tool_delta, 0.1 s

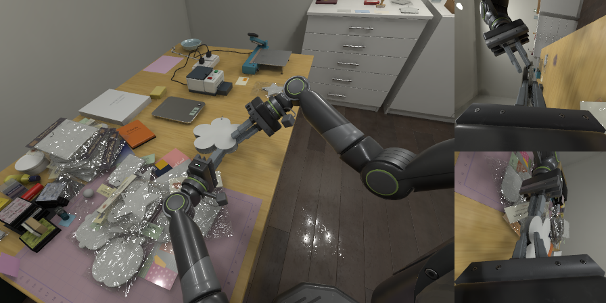R 4 432 466, -80 56 -21, -57 -82 -2, 14. L -48 455 431, 48 -2 88, 5 100 -1, 7. Camera 1352, -5 73 69, 100 6 0

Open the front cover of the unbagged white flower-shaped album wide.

R500509501494503505499 L502499502500501500499
